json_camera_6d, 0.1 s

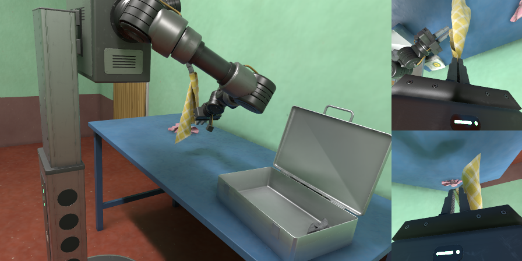R 20 -39 1367, -33 35 88, -93 4 -36, 11. L -21 -275 1346, 35 90 27, 17 -34 92, 2. Base. Camera 541, 8 -95 -29
{"right": {"position": [0.020, -0.039, 1.367], "rotation": [0.158, 0.935, -0.318, -0.932, 0.035, -0.361], "gripper": 0.011}, "left": {"position": [-0.021, -0.275, 1.346], "rotation": [-0.921, 0.283, 0.269, 0.165, -0.343, 0.925], "gripper": 0.002}, "base": [0.000, 0.000, 0.000]}

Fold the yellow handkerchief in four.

{"right": {"position": [0.019, -0.039, 1.367], "rotation": [0.159, 0.935, -0.317, -0.932, 0.036, -0.361], "gripper": 0.006}, "left": {"position": [-0.021, -0.275, 1.346], "rotation": [-0.921, 0.283, 0.269, 0.165, -0.343, 0.925], "gripper": 0.005}, "base": [0.000, 0.000, 0.000]}
